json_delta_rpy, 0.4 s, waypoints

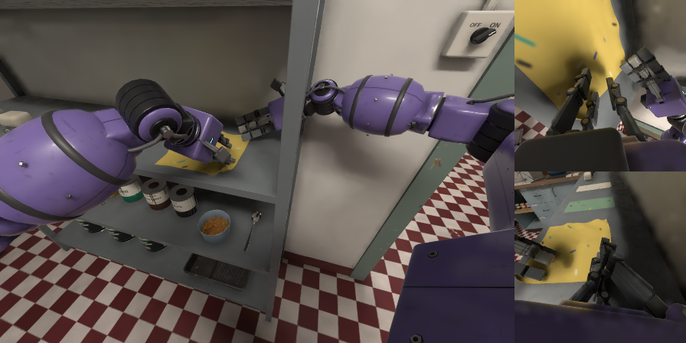R 719 -273 959, 58 69 -44, 62 -72 -31, 0. L 643 -174 952, 47 -55 -69, 34 -61 71, 25. Camera 213 -41 1232, 68 -38 -62, -48 -87 0

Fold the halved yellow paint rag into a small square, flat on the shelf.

{"right": {"position": {"x": -2.4, "y": 3.8, "z": -1.1}, "rotation": {"roll": -0.2, "pitch": 0.0, "yaw": 0.4}}, "left": {"position": {"x": -2.2, "y": 3.2, "z": -5.5}, "rotation": {"roll": -0.3, "pitch": -0.3, "yaw": 0.1}, "grip": 0.19}}
